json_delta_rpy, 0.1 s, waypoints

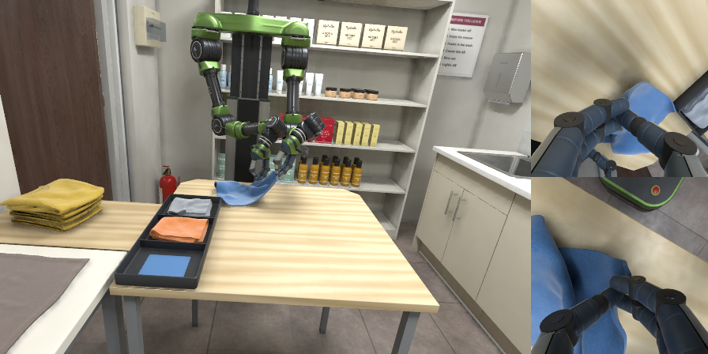R 462 82 57, 1 0 -100, -55 84 -1, 0, tips 0 -5 143, 12 -1 144, -12 2 146. L 593 156 132, 9 -33 -94, 63 -71 32, 0, tips 0 5 144, 12 1 145, -12 -4 146. Base. Camera 1772 58 534, -94 4 -34, 1 100 8

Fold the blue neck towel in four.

{"right": {"position": {"x": 0.2, "y": -16.5, "z": 49.3}, "rotation": {"roll": -0.3, "pitch": -1.3, "yaw": 5.0}, "thumb": {"thumb_x": 0.0, "thumb_y": 19.2, "thumb_z": -11.8}, "index": {"index_x": 0.0, "index_y": -14.1, "index_z": -8.2}, "middle": {"middle_x": 0.0, "middle_y": -18.4, "middle_z": -10.6}}, "left": {"position": {"x": 12.8, "y": 3.6, "z": 8.4}, "rotation": {"roll": 2.6, "pitch": 0.7, "yaw": 2.0}, "thumb": {"thumb_x": 0.0, "thumb_y": -22.4, "thumb_z": -13.3}, "index": {"index_x": 0.0, "index_y": 14.6, "index_z": -8.2}, "middle": {"middle_x": 0.0, "middle_y": 18.6, "middle_z": -9.9}}, "base": {"forward": 0.4, "left": 0.1, "turn_left": 0.0}}
